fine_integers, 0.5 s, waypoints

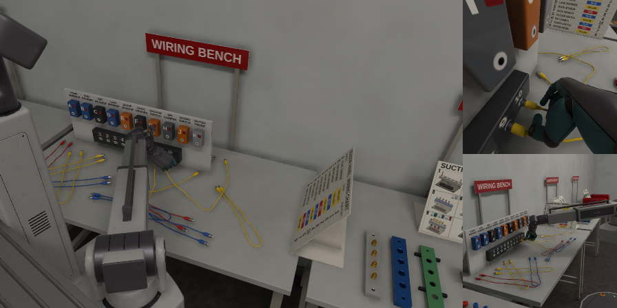R 627 458 51, 37 34 -86, 29 -93 -24, 5, tips 18 30 104, 18 65 105, 6 36 86, -8 31 78, -18 32 70. Base. Camera -271 -493 1047, 68 45 -58, 59 -81 6
62743,45780,5132,-27480,-3336,-6137,532,1760,3031,10417,1834,6478,10478,612,3647,8639,-841,3113,7806,-1841,3207,7009,0,0,0

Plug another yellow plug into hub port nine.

62720,45788,5134,-27479,-3336,-6140,10,1760,3595,10429,1940,5659,10377,609,3658,8659,-827,3109,7737,-1823,3260,7034,-6,-2,1
